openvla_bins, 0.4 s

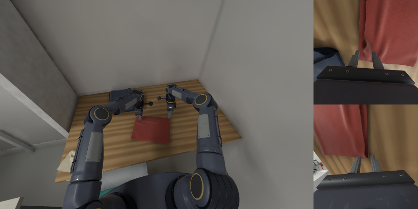R 99 87 946, -3 87 49, 7 -49 87, 29. L -126 90 941, 0 67 75, -7 74 -66, 36. Base. Head -12 48. Camera 1602, 0 -67 -75

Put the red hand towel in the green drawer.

124 111 115 156 99 103 88 129 122 102 128 102 99 103 128 128 128 128 128
